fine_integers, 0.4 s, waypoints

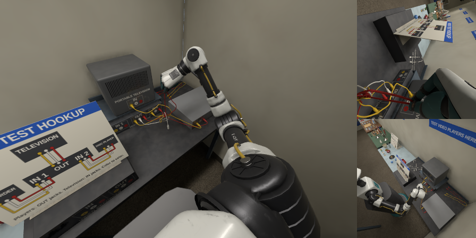R 534 -344 309, 55 3 -84, -6 100 0, 0, tips 15 43 125, 17 52 126, 7 45 63, -10 43 56, -22 42 51. Base. Head -38 45. Camera 68 -56 668, 53 -43 -73, -62 -79 1
53424,-34384,30892,-749,25601,248,0,1504,4291,12535,1668,5189,12576,657,4521,6258,-1043,4335,5568,-2181,4177,5116,0,0,0,-6668,7897

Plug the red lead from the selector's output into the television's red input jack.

54023,-33548,31058,-744,25590,242,0,1684,6297,11770,2042,3128,11674,658,4491,6317,-1066,4372,5536,-2110,4089,5158,3,1,2,-6662,7898
